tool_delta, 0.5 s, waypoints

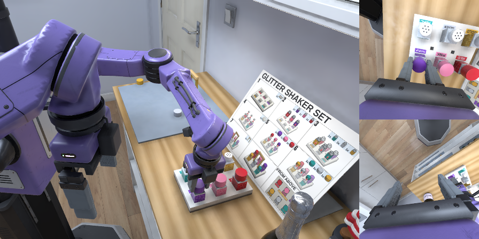R -131 331 279, 0 100 0, 9 0 100, 94. L 57 572 480, -9 98 15, 95 4 32, 34. Base. Camera 654, 0 59 81, 100 -1 0

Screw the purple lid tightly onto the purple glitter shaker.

R500500500 L500499500475505646466 B500500500
